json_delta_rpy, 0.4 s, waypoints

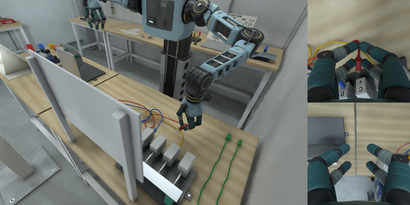R 397 -199 1149, 0 0 -100, -8 100 0, 29, tips 19 -23 131, 19 22 131, -19 23 131, -19 -23 131. L 450 449 890, -1 0 -100, 36 93 0, 0, tips 19 8 130, 19 -8 130, -19 -12 131, -19 12 131. Base. Camera 872 618 1360, -59 -50 -64, -66 75 2

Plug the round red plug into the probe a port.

{"right": {"position": {"x": -0.1, "y": 0.0, "z": 0.0}, "index": {"index_x": 0.0, "index_y": 0.5, "index_z": -0.5}, "middle": {"middle_x": 0.0, "middle_y": -0.1, "middle_z": 0.0}, "ring": {"ring_x": 0.0, "ring_y": -0.1, "ring_z": -0.1}}, "left": {"position": {"x": 17.1, "y": 46.7, "z": -9.5}, "rotation": {"roll": 0.3, "pitch": -0.2, "yaw": 12.6}, "thumb": {"thumb_x": 0.0, "thumb_y": -9.8, "thumb_z": -4.9}, "index": {"index_x": 0.0, "index_y": 15.1, "index_z": -7.1}, "middle": {"middle_x": 0.0, "middle_y": 17.5, "middle_z": -8.0}, "ring": {"ring_x": 0.0, "ring_y": -17.0, "ring_z": -8.0}}, "base": {"forward": -0.1, "left": 0.0, "turn_left": 0.0}}
